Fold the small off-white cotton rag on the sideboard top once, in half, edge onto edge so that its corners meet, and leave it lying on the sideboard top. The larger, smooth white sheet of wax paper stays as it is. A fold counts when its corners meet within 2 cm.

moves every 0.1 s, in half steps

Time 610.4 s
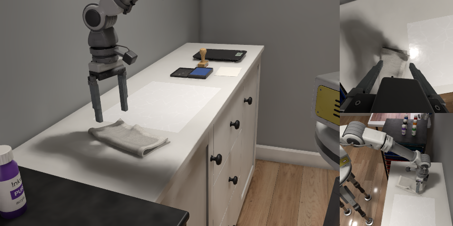C522 R457588464501600501564499577076e525485437

R574414452498500501504
R590424444
R588446448
R554472466
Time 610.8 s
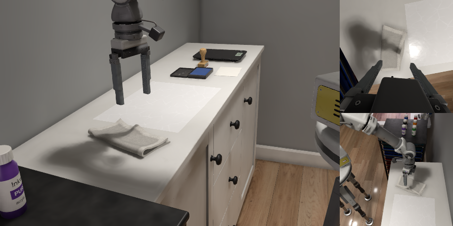C522 R474574453500600500564500577080e536459433

R520490486
R502500499
hold
hold
R495516503500524500476
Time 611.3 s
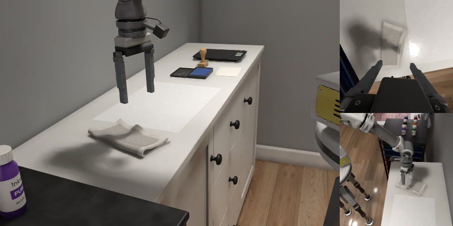C522 R475573453500600500564500577080e538456432

R489532504500548500500
R487542505500560500500
R487542505500562500500
R489540504500562500500
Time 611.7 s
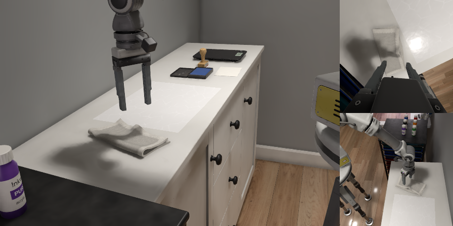C522 R472580454500600500588500548056e533462430

R489542504500562500500
R490540506501560502500
R491540505501558502500
R492536502500554500500
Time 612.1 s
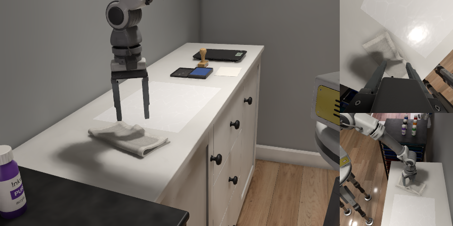C522 R470589455500600500600500505056e528468428

R495534503500550500500
R495530503500546500500
R495524503500538500500
R498514501500522500500
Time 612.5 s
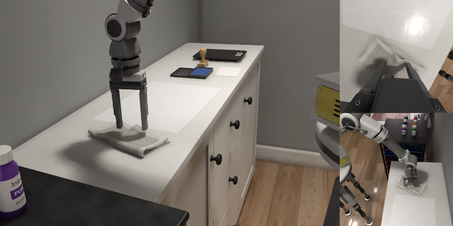C522 R469595456500600499596499472056e524474426

hold
R500500500
hold
hold
R500504500
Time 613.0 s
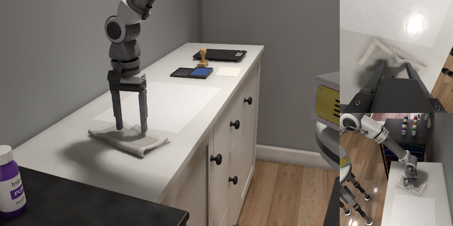C522 R469596455500600499595500469056e524474426

R500508500
R500510500
R500512500503500501500
R500512500
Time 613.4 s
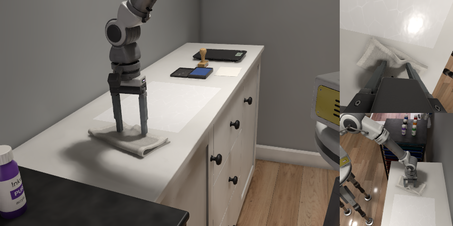C522 R469597455500600500595500469056e524475426

R500512500
R499512503
R500512500
R500514500
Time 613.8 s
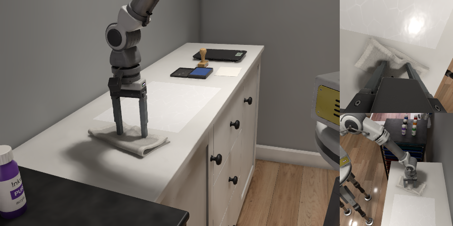C522 R469600455500600501595500469056e523477426

R500500500
hold
hold
hold
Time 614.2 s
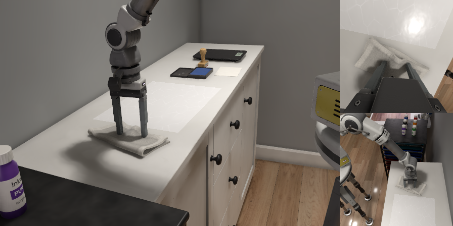C522 R469599456500600501595500469056e523477426

hold
hold
R498502501500500500507
R496502500500500500514
R494502501
